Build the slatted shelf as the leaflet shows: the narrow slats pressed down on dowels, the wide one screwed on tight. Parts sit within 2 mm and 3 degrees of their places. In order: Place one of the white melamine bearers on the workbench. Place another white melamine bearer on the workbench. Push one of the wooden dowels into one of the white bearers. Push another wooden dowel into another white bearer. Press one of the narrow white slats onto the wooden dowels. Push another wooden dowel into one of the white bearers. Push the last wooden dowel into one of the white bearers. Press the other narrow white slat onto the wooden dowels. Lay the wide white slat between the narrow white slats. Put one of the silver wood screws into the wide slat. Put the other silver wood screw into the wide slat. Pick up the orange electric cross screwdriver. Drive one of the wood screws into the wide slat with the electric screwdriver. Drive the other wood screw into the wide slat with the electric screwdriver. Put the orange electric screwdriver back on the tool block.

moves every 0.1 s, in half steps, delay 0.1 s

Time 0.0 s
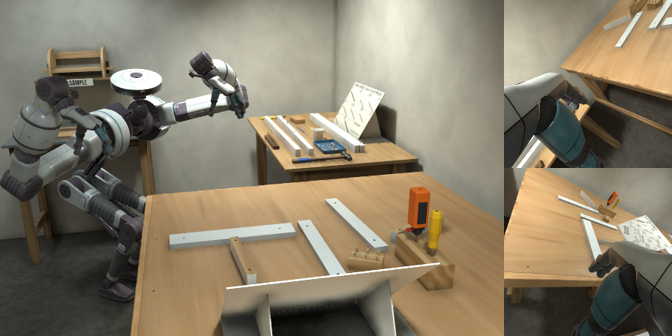C518 R358612653500600500592500462119t521487652i530630654m506630655e275649686 L467609784500600500408500538119t521514652i530370654m506370654e478610889

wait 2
R500502500 L500502500
Re496498503 Le499498502
hold
Re495494504 Le497492505
hold
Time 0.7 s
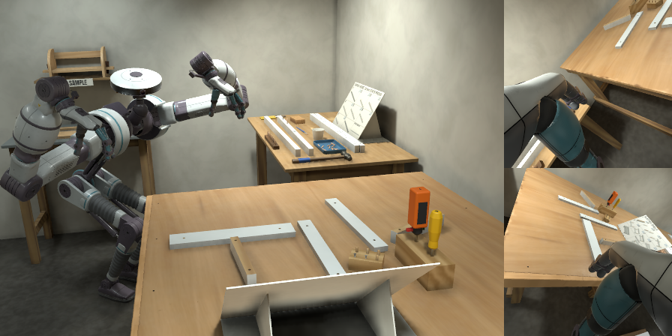C518 R358612653500600500592500462119t521487652i530630654m506630654e274649686 L467609784500600500408500538119t521514652i530370654m506370654e478610889

Re493492505 Le495488509
Re492494507 Le497490510
Re491490509 Le494484511
Re491494509 L500502500e494488511
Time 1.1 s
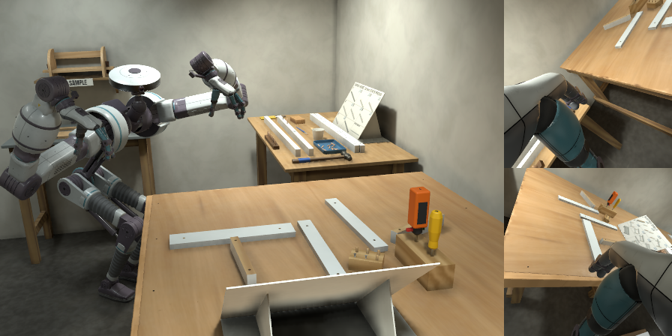C518 R358612653500600500592500462119t521487652i530630654m506630654e273647687 L467609784500600500408500538119t521514652i530370654m506370654e477608890

Re488490510 Le493486512
Re488492510 Le493486512
Re490490510 Le493484512
R500502500e489490512 L500502500e493482514
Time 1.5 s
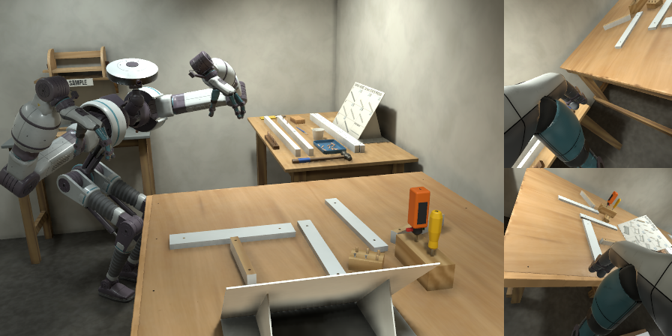C518 R358612653500600500592500462119t521487652i530630654m506630654e271646689 L467609784500600500408500538119t521514652i530370654m506370654e476605893

Re488488514 Le493480514
Re488488514 Le493480514
Re488488514 Le493480514
Re488488514 Le493480514
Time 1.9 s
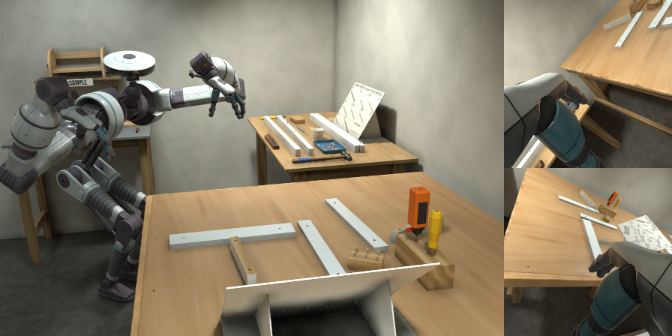C518 R358612653500600500592500462119t521487652i530630654m506630654e269643692 L467610784500600500408500538119t521514652i530370654m506370654e474601895

Re491488513 Le493482512
Re493488514 Le493482512
Re493486514 Le492480511
Re492486516 Le492478511
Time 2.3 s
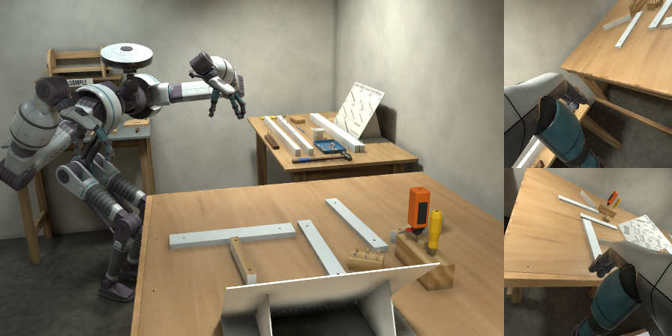C518 R358612653500600500592500462119t521487652i530630654m506630654e267641695 L467610784500600500408500538119t521514652i530370654m506370654e473596898

Re492486516 Le492478511
Re492486516 Le492478511
Re492486516 Le493478512
Re493486514 Le494478511
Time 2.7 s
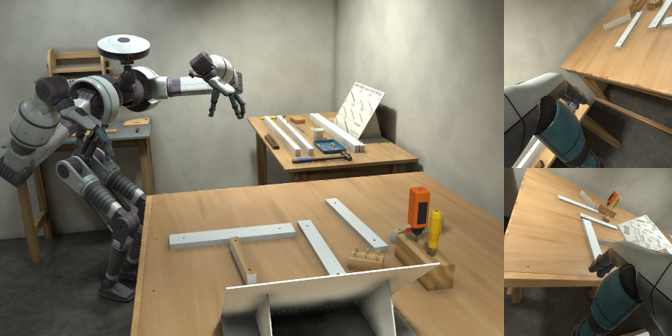C518 R358612653500600500592500462119t521487652i530630654m506630654e265638698 L467610784500600500408500538119t521514652i530370654m506370654e471592900

Re494488515 Le494480511
Re494486515 Le493480510
Re494486515 Le493478510
Re494488515 Le494480508
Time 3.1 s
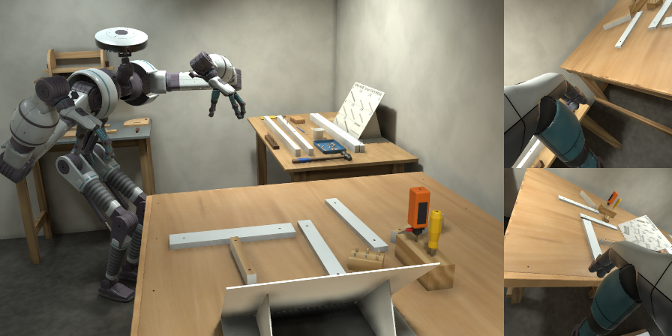C518 R358612653500600500592500462119t521487652i530630654m506630654e263635701 L467610784500600500408500538119t521514652i530370654m506370654e470587902

Re496488516 Le494480508
Re496486516 Le494478508
Re496484516 Le494476508
Re495486518 Le494478508
